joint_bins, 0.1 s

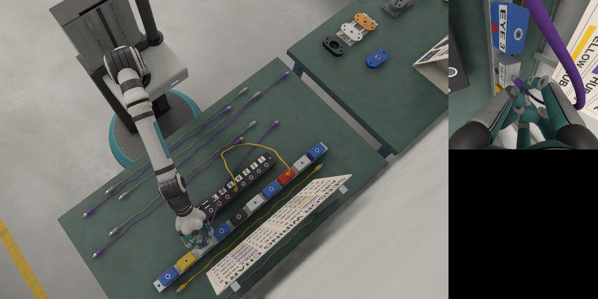R joints 16 31 83 12 21 21, 814 -193 103, 70 -12 -70, 46 -68 58, 21, tips 0 23 111, 10 -1 144, -16 -18 82, -4 8 143, -23 -8 146. Torso joints 510. Base. Camera 944 -186 1311, -27 21 -94, 62 78 -1

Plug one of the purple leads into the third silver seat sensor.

128 128 128 128 128 128 32 128 128 128 128 128 128 128 128 128 128 128 128 128 128 128 128 128 128 128
